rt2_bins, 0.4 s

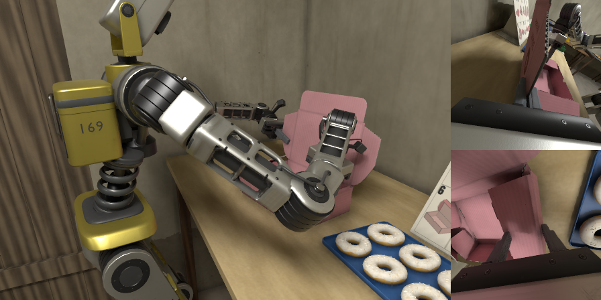R 460 -198 81, -1 26 -97, 5 -96 -26, 63. L 572 78 138, -8 -94 -33, -98 1 21, 2. Base. Camera -119 -773 477, 43 84 -32, 88 -47 -5

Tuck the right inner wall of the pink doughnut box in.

0 128 127 129 128 128 128 110 119 128 129 129 112 128 254 128 128 128
